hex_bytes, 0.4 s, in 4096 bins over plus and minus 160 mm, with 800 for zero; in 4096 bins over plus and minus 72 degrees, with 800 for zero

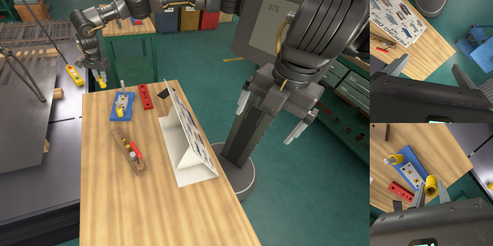R -399 600 797, 0 100 1, -97 -1 24, 30. L 197 300 270, 0 100 1, 74 0 -67, 110. Base. Camera 1635, 5 76 65, 100 -6 0

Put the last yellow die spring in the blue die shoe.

5DA7258308018096E4C86800800800800800800000800800800
